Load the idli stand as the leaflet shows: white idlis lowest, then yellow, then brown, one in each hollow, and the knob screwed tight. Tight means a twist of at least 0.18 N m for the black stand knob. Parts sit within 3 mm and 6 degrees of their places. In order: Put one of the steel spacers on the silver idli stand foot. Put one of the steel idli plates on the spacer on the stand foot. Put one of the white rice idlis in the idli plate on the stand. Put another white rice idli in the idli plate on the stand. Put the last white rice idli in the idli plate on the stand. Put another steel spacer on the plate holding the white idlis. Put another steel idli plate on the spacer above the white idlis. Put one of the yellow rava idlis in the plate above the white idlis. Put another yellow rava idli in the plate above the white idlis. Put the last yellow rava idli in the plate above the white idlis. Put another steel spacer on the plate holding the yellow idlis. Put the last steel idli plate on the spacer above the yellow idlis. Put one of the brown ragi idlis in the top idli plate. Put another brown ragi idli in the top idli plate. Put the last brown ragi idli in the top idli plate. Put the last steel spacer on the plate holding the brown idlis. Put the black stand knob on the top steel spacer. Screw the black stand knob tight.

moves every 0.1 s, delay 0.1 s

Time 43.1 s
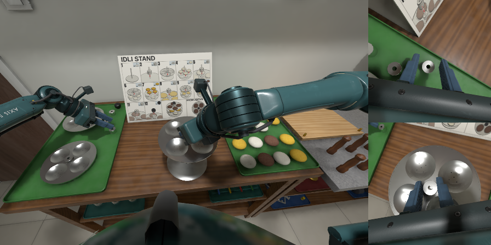C543 R503576320464579549581500559026e597530306 L424604358556578526545498411039e382548269

R499501501
hold
hold
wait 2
R501500500
hold
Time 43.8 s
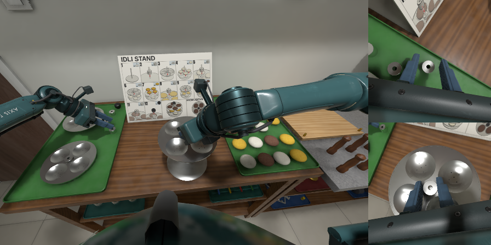C543 R503576320463579549580501560026e598530306 L424604358556578526545498411039e382548269

R501502499
R500504500
R500505500
hold
R500501500
